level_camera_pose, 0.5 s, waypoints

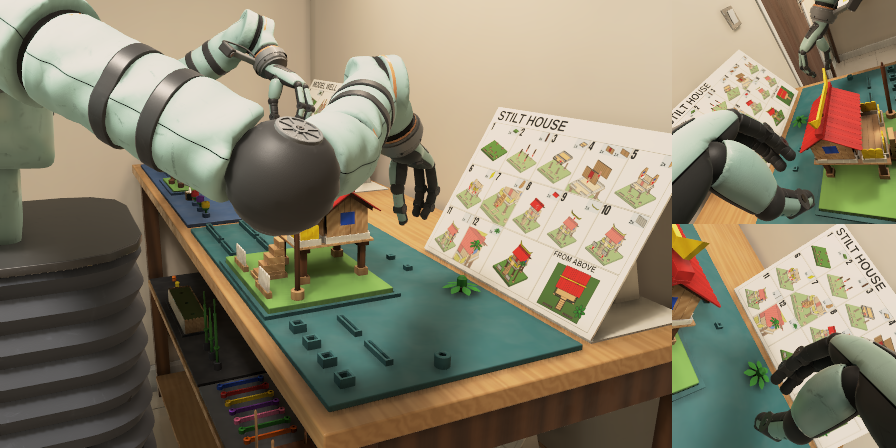R 106 231 844, 1 100 2, 68 -2 73, 28, tips 12 19 105, 20 60 105, 6 59 105. L -87 147 1144, -5 95 -31, -88 10 46, 30, tips 12 -18 105, 18 -61 105, 4 -60 106. Base. Camera 388, 0 28 96, 100 0 0
R526558461501600502568498573028t500500500i500500500m500500500 L478537536495595469412510546030t500500500i500500500m500500500 B500500500

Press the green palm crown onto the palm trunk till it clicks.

R549580480502600502557497582032t500497500i500503500m500503500 Lt500499500
